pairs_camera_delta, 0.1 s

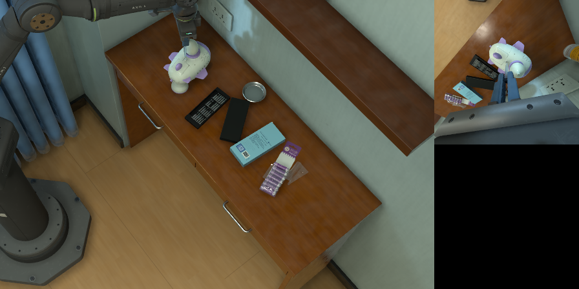R -98 -319 1804, -5 45 89, -23 -87 43, 7. Camera 1701, 4 -45 -89

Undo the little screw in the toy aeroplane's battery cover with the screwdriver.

position x=+0 y=+0 z=-1 rotation rx=+0.0 ry=+0.1 rz=+0.2 grip=-7
